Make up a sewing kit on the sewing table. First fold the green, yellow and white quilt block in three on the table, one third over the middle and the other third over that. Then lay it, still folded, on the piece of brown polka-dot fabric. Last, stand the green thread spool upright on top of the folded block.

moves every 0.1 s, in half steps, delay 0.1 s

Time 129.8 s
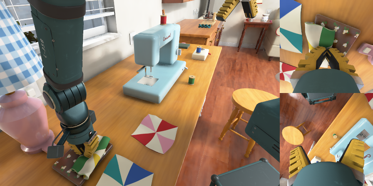C533 R583527402500600500404500472087e648439364 L456598322500600500406500534000e492475300

L500508500
L500500500
hold
hold
hold
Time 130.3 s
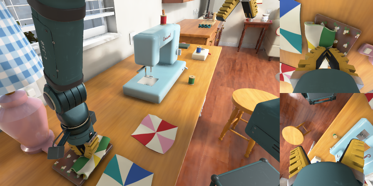C533 R583527402500600500404500472087e648439364 L456598322500600500406500534000e492476300

hold
hold
L501502497502502499500
L505502496502504499500
L510502492502508499500
L514502491500510500500
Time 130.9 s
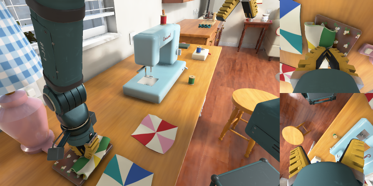C533 R583527402500600500404500472087e648439364 L457598321500600500406500535000e492476299

L517502487500510500500
L517502487500510500500
L518502487500512500500
L517502487500512500500
L515502488500510500500
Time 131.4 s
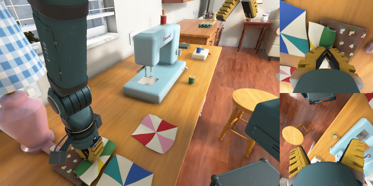C533 R583527402500600500404500472087e648439364 L461598319500600501410500544000e493474297

L512502491500508500500
L506502493
L503502497
hold
hold
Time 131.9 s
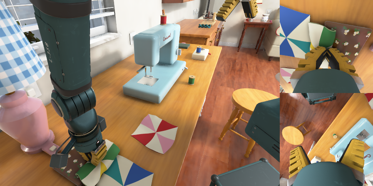C533 R583527402500600500404500472087e648439364 L463598317500600501413500549000e493473296

hold
L496502501
L493502505498498501500
L486502509
L483502513
L480502514
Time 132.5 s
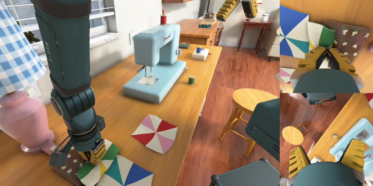C533 R583527402500600500404500472087e648439364 L462598318500600500412500548000e493474297

L480502514
L478502515
L479502517
L477502517
L479502517
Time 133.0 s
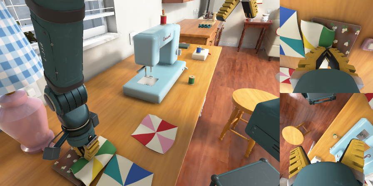C533 R583527402500600500404500472087e648439364 L456598321500600500412500548000e491476298

L480502514
L480502514
L483502511
L488502507
hold
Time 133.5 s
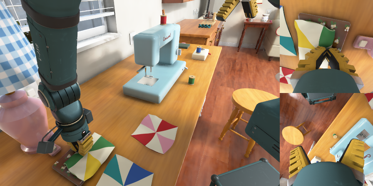C533 R583527402500600500404500472087e648439364 L451598325500600500412500548000e490479299

hold
hold
L502486499
L507470495501500502517
L518468487501500504500
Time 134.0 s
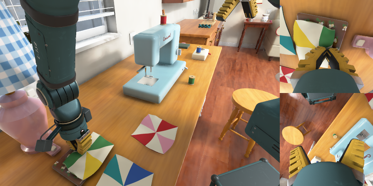C533 R583527402500600500404500472087e648439364 L451596325500600500412500548000e490479299

L531476480501498504533
L536490476
L535502478503498501500
L526516484
L514524491
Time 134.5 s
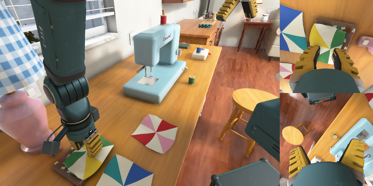C533 R583527402500600500404500472087e648439364 L459593320497600502412497547034e494471297

L504518499
L500508500
hold
hold
hold
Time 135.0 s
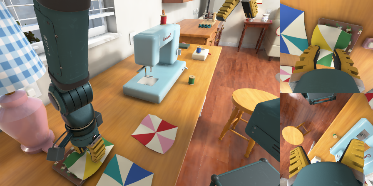C533 R583527402500600500404500472087e648439364 L460596319497600502412497547034e494472297

L498504501
L500508500
L500510500
L500510500
L500510500
L500510500500500500497
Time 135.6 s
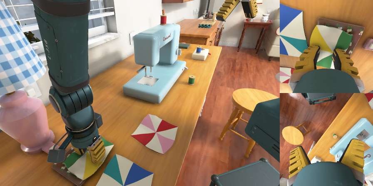C533 R583527402500600500404500472087e648439364 L460598319497600502412497547034e493474298

L500500500
hold
hold
hold
hold
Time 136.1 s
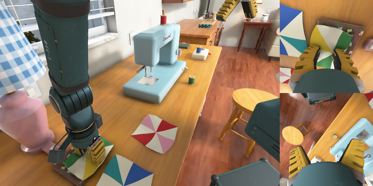C533 R583527402500600500404500472087e648439364 L460598319497600502412497547033e493474298

hold
L500502500
L500504500500500500490
L500506500500500500490
L500504500501500502490
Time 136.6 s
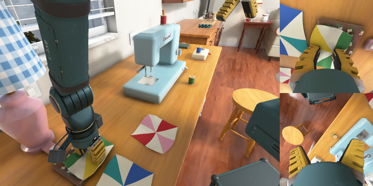C533 R583527402500600500404500472087e648439364 L460598319497600502412497547033e493474298

hold
L500504500500500500490
L498504501500500500490
L498504501500500500490
L500504500500500500490
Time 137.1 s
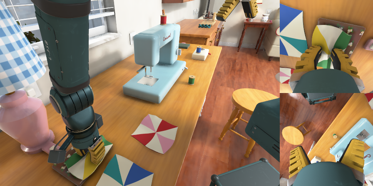C533 R583527402500600500404500472087e648439364 L460598319497600502412497547025e493474298

L500504500500500500491
L500504500500500500491
L500504500500502500491
hold
L500502500500500500494
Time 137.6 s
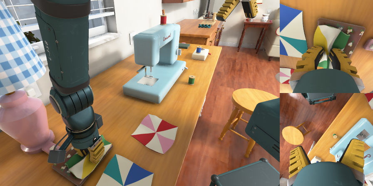C533 R583527402500600500404500472087e648439364 L460598319497600501412497547011e493474298

L500502500500500500495
hold
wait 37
L500502500
L500504500
hold
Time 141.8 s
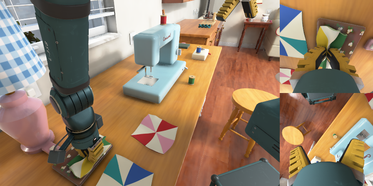C533 R583527402500600500404500472087e648439364 L460598319497600501412497548002e493474298

hold
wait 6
L502488510
L505474519499500498500
L513476536
L520488546499500498500
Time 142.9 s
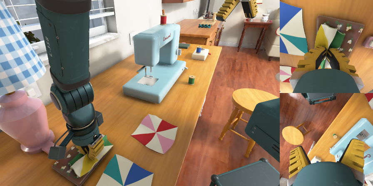C533 R583527402500600500404500472087e648439364 L460596321498600501412497548002e494472298

L522498552
L522500552497502497500
L522502552
L520504552
L518506553
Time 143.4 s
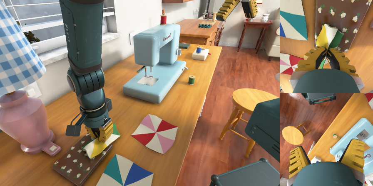C533 R583527402500600500404500472087e648439364 L466595334500600500412500548002e495471307

L517506551
L518504553
L516504554
L512506555
L510506554
